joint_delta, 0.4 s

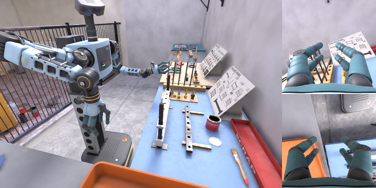R joints 43 126 -58 129 105 -67 -71, 271 -459 221, 0 1 -100, 18 98 1, 59, tips 19 -38 131, 19 37 131, -19 37 131, -19 -37 131. L joints -14 32 -9 117 85 27 6, 538 285 273, 95 3 31, 15 -91 -37, 30, tips 19 23 131, 19 -23 131, -19 -23 131, -19 23 131. Torso joints 691. Base. Camera 557 -865 618, -20 86 -47, 98 21 -3

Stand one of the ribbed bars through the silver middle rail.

R500500501500500499501501t500500500i500500500m500500500r500500500 L358423644556783519411501i500500500m500500500r500500500 B500500500
